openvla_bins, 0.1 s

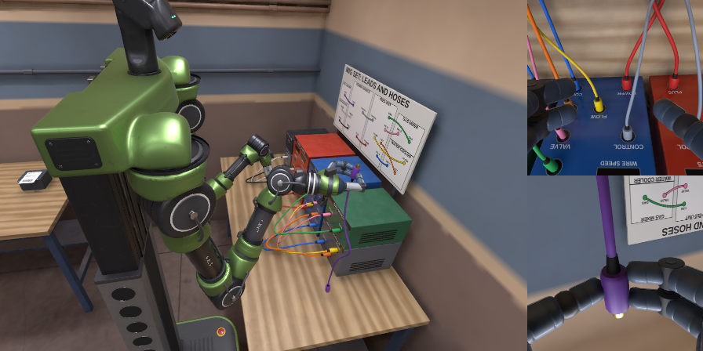R 273 -8 815, 84 -25 48, -53 -50 69, 14, tips 0 -16 128, 12 16 130, -12 16 130. L 41 4 1382, 30 78 55, -4 -56 82, 60, tips 0 39 138, 12 -38 139, -12 -38 139. Base. Camera 1061, 4 -83 -56

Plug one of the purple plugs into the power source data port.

128 128 128 128 128 128 1 128 128 128 128 128 128 128 128 128 128 128 128 128 128 128 122 128 128 128 128 128 128 128 128 128 128 128 128
